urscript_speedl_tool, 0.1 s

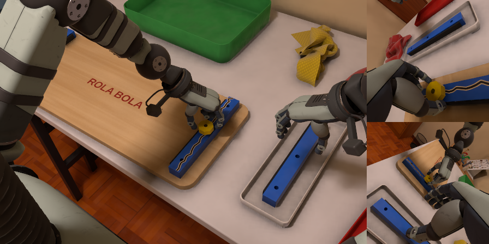R 165 563 439, 0 100 0, -80 -1 60, 58, tips 13 4 105, 18 75 105, 3 75 105, -10 75 102. L -5 660 572, 0 100 -2, -100 0 5, 25, tips 13 -13 105, 13 -65 105, 6 -36 62, -9 -34 55. Base. Camera 1485, -6 75 66, 100 8 0

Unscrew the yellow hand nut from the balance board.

speedl(in_tool([0.000, 0.000, 0.000, 0.00, 0.00, 0.00]), a=5) # right
rq_move(71) # right
set_thumb([0.000, 0.000, 0.000]) # right
set_index([0.000, 0.000, 0.000]) # right
set_middle([0.000, 0.000, 0.000]) # right
set_ring([0.000, 0.000, 0.000]) # right
speedl(in_tool([0.000, 0.000, 0.000, -0.02, 0.00, 1.09]), a=5) # left
rq_move(175) # left
set_thumb([0.000, 0.000, 0.000]) # left
set_index([0.000, 0.000, 0.000]) # left
set_middle([0.000, 0.000, 0.000]) # left
set_ring([0.000, 0.000, 0.000]) # left
set_base([0.000, 0.000, 0.00])
